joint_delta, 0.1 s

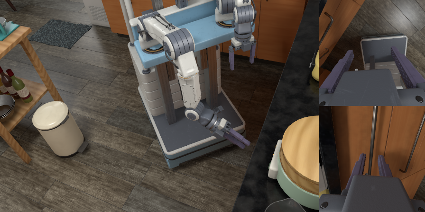R joints -5 65 109 137 53 -85, 801 -10 785, 59 59 -54, -39 -38 -84, 26. L joints -15 7 142 0 31 15, 526 118 945, 0 0 -100, 0 -100 0, 80. Torso joints 696. Camera 1457 -400 1889, -67 9 -74, 31 94 -16

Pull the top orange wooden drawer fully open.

R496507488502496504500
